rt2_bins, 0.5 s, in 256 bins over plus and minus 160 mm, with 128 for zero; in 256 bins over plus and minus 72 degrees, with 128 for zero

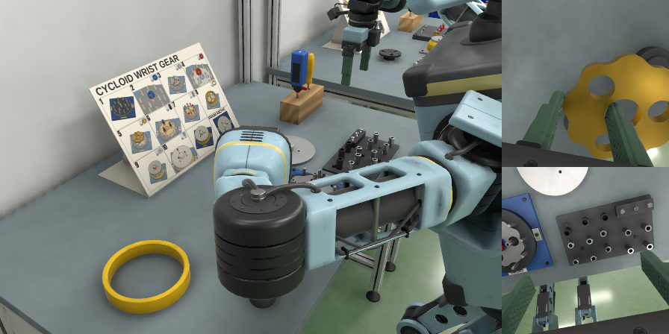R 383 -201 269, 0 0 -100, 0 -100 0, 110. L 364 294 94, 0 0 -100, -81 -58 0, 44. Base. Camera 12 855 688, 46 -70 -54, -84 -54 0

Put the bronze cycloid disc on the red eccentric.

0 128 128 128 128 128 128 0 138 69 129 129 128 148 176 128 128 128
